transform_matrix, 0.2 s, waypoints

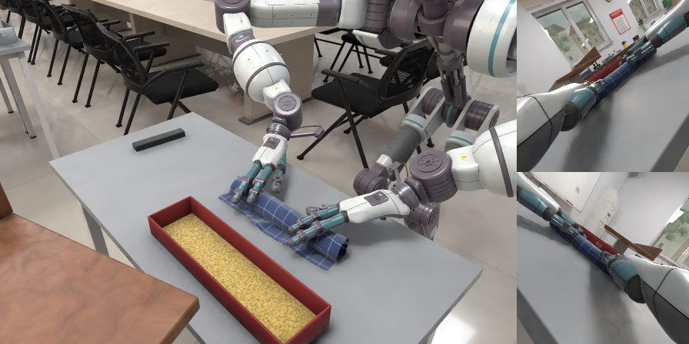R 765 -34 746, 36 15 -92, 85 34 39, 35, tips 73 128 92, 37 177 119, 6 189 126. L 764 205 745, 36 -15 -92, -85 34 -39, 35, tips 73 -128 92, 38 -177 119, 6 -189 126. Base. Camera 1303 580 1363, -54 -64 -55, -76 65 -2
right matrix: -0.374 0.854 0.360 0.765 0.927 0.343 0.150 -0.034 0.005 0.390 -0.921 0.746; gripper: 0.035; thumb: 0.073 0.128 0.092; index: 0.037 0.177 0.119; middle: 0.006 0.189 0.126
left matrix: -0.374 -0.853 0.364 0.764 -0.927 0.344 -0.146 0.205 0.000 -0.392 -0.920 0.745; gripper: 0.035; thumb: 0.073 -0.128 0.092; index: 0.038 -0.177 0.119; middle: 0.006 -0.189 0.126
base: 0.000 0.000 0.000

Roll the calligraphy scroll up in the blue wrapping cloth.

right matrix: -0.375 0.861 0.344 0.765 0.927 0.349 0.139 -0.035 0.000 0.371 -0.929 0.741; gripper: 0.032; thumb: 0.072 0.128 0.092; index: 0.038 0.172 0.125; middle: 0.006 0.190 0.126
left matrix: -0.374 -0.859 0.349 0.764 -0.927 0.348 -0.137 0.205 -0.003 -0.375 -0.927 0.740; gripper: 0.032; thumb: 0.072 -0.128 0.092; index: 0.038 -0.173 0.124
